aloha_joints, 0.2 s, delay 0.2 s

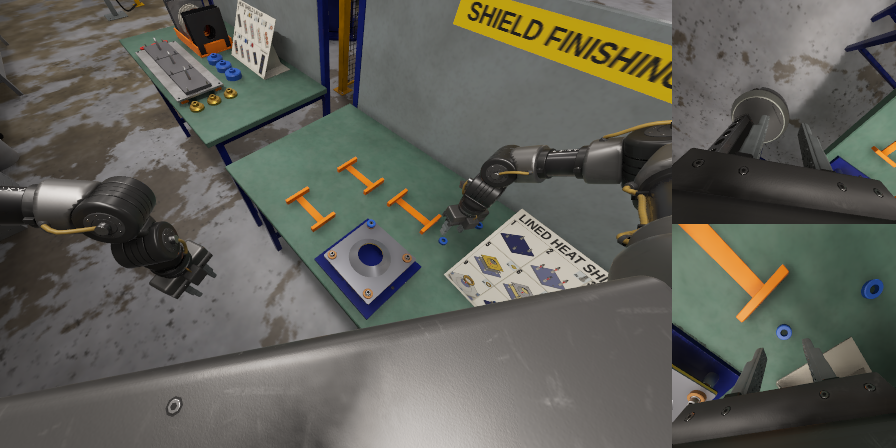R joints 80 56 -122 91 -50 -6 -56, 451 -465 84, 0 0 -100, 0 -100 0, 51. L joints 90 42 -118 132 -69 -18 52, 362 279 191, 0 0 -100, 82 -57 0, 42. Torso joints 941. Base. Head -10 58. Camera 118 -11 772, 52 -9 -85, -17 -98 0
[1.579, 0.740, -2.056, 2.307, -1.201, -0.309, 0.899, 0.38, 1.404, 0.975, -2.129, 1.581, -0.874, -0.098, -0.970, 0.46, 0.941, 0.000, 0.000, 0.000, -0.174, 1.012]

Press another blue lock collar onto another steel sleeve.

[1.578, 0.740, -2.056, 2.305, -1.201, -0.308, 0.897, 0.38, 1.350, 0.947, -2.129, 1.529, -0.828, -0.100, -0.985, 0.46, 0.941, 0.000, 0.000, 0.000, -0.173, 1.013]
